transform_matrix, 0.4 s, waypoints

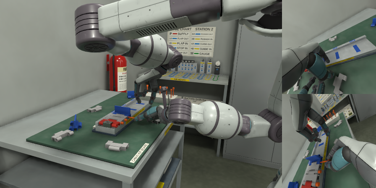R 546 120 57, 82 40 -40, 33 -91 -24, 0, tips 21 43 153, 24 71 155, 9 56 79. L 596 33 116, 1 -1 -100, -81 -58 0, 21, tips 21 -29 154, 23 -87 155, 9 -54 93. Base. Camera -131 793 424, 68 -69 -25, -71 -71 2
right matrix: 0.461 0.332 0.823 0.546 -0.063 -0.913 0.404 0.120 0.885 -0.238 -0.400 0.057; gripper: 0.000; thumb: 0.021 0.043 0.153; index: 0.024 0.071 0.155; middle: 0.009 0.056 0.079
left matrix: 0.584 -0.811 0.009 0.596 -0.811 -0.584 -0.010 0.033 0.014 -0.001 -1.000 0.116; gripper: 0.021; thumb: 0.021 -0.029 0.154; index: 0.023 -0.087 0.155; middle: 0.009 -0.054 0.093
base: 0.000 0.000 0.000

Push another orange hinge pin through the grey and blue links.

right matrix: 0.472 0.327 0.818 0.548 -0.063 -0.913 0.402 0.122 0.879 -0.242 -0.411 0.057; gripper: 0.003; thumb: 0.021 0.041 0.153; index: 0.023 0.075 0.155; middle: 0.009 0.055 0.081
left matrix: 0.767 -0.641 0.003 0.573 -0.641 -0.767 0.001 0.010 0.002 -0.002 -1.000 0.073; index: 0.022 -0.087 0.155; middle: 0.009 -0.054 0.092
